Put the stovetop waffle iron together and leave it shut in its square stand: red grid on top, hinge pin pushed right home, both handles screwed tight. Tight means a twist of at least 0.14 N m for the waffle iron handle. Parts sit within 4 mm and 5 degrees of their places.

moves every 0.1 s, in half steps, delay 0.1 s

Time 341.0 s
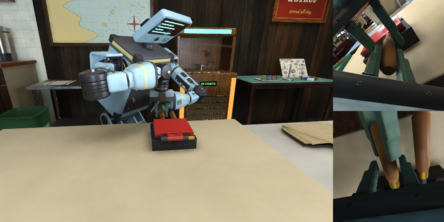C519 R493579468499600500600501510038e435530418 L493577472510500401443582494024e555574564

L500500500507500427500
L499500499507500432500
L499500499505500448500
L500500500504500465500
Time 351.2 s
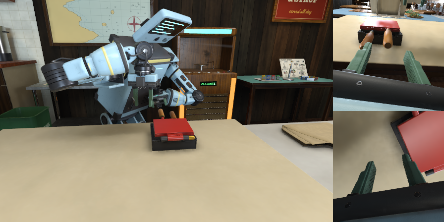C519 R476557438499600500599501485049e405523420 L490573498511501401402516489059e553585583

R561512470501492499500
R566514466500492500492 L500502500
R567516464499492499500
R564518464499492499492
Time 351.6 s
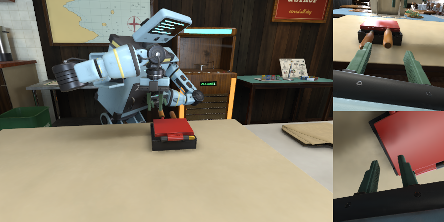C519 R489559432499600501600501491033e416523418 L489573498511501401402516489059e553585583

R564518464499490499500
R566516463499490499492
R566514466500492500500
R566516469500492500493e556498506
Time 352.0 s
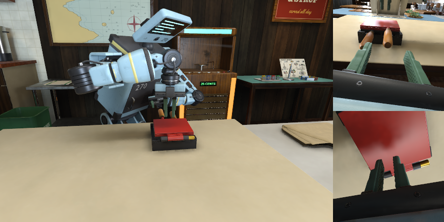C519 R504563424499600500600501499017e429525418 L489573498511501401402516489059e553585583

R567516467499490499500
R566514463499490499490
R566516463499492499500
R561522467499492499500
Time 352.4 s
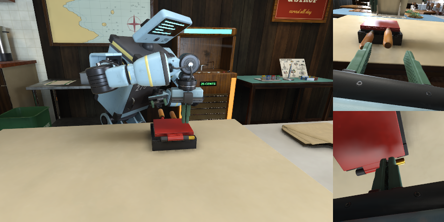C519 R518567416499600501600501506000e443525420 L490573498511501401402516489059e553586583

R545532476
R526540485499498499500
R512542492
R507538499
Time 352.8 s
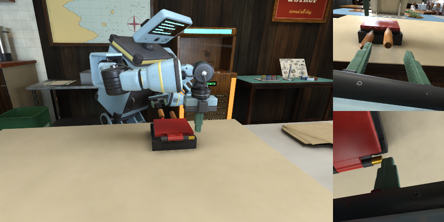C519 R528574411499600500600501510000e453528423 L490573498511501401402516489059e553586583

R503528500
R501516499
hold
hold
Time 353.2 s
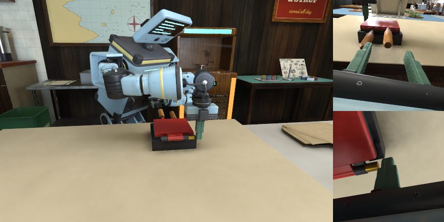C519 R529580410499600500600501510000e454531424 L490573498511501401402516489059e553586583

hold
R499500499
R499498496
R498496494e494490500
hold
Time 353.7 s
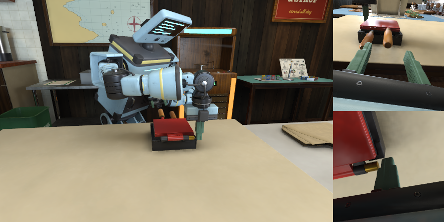C519 R529580410500600500600500510000e454531424 L490573498511501401402516489059e553586583

R497498497
L500500500
R497498500
R497498500
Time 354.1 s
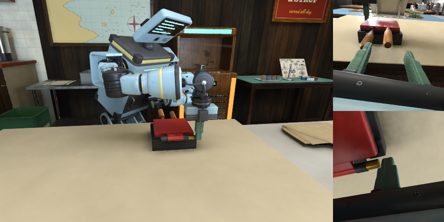C519 R529580409499600500600501510000e453530423 L489573498511501401402516489059e553585583

R497500500
R497500500
R496500498
R496500498
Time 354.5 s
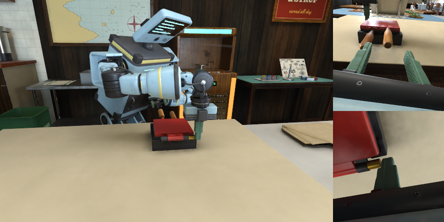C519 R528580409500600500600500510000e452530423 L489573498511501401402516489059e553585583

R497500500
R497500500
R494500500
hold
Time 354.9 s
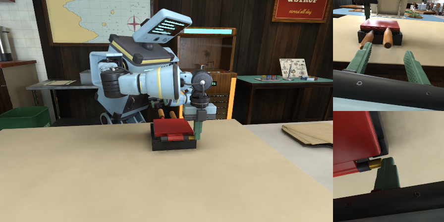C519 R527579409500600500600500510000e452530423 L489573498511501401402516489059e553585583

R500500500
hold
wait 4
R503498500
R506496500
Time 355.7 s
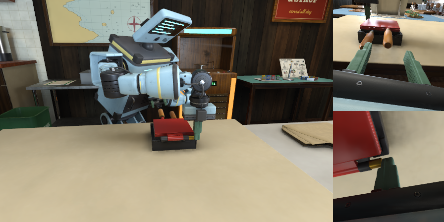C519 R527579409500600500600500510000e452530423 L489573498511501401402516489059e553585583

R508488501
R510478499
R510464496
R509454495501500499514
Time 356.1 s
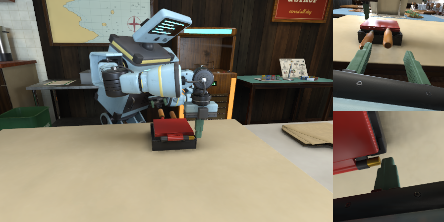C519 R529577409500600500600500509000e453528423 L489573498511501401402516489059e553585583

R507448493500500500512
R510446494500500500525
R509444492
R506444489500500500530
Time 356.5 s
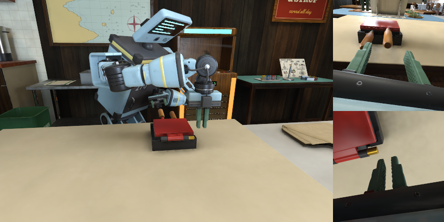C519 R531566408500600500600500510018e457524425 L489573498511501401402516489059e553585583

R508448491
R507452493500500500512
R506460495
R506468495500500500503
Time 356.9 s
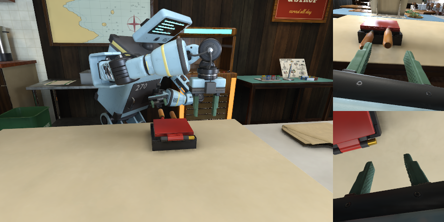C519 R532555406500600501600500510055e461518427 L489573498511501401402516489059e553585583

R504478496
R504488499
hold
R500498500
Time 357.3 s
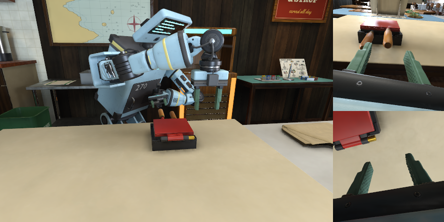C519 R533549405500600501600500510060e463515429 L489573498511501401402516489059e553585583

hold
hold
hold
hold
